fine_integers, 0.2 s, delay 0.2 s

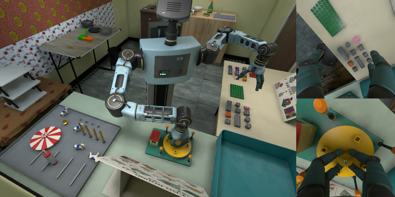R 432 -24 836, -1 1 -100, -2 100 1, 12, tips 19 -14 130, 19 14 130, -19 12 130, -19 -11 130. L 169 505 977, 0 -1 -100, 92 39 0, 112, tips 19 66 131, 19 -66 131, -19 -66 131, -19 66 131. Base. Camera 838 -254 1575, -72 12 -69, 16 99 1
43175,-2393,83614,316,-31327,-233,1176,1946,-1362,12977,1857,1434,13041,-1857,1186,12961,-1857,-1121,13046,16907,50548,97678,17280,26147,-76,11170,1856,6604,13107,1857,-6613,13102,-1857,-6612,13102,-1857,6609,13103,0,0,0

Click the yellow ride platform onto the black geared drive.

43086,-2364,83098,334,-31299,-218,0,1889,-188,12525,1957,-776,11933,-1757,-420,12209,-1657,971,11955,16854,50557,97684,17284,26151,-56,11170,1856,6611,13104,1857,-6611,13103,-1857,-6611,13103,-1857,6615,13101,-10,-20,-2
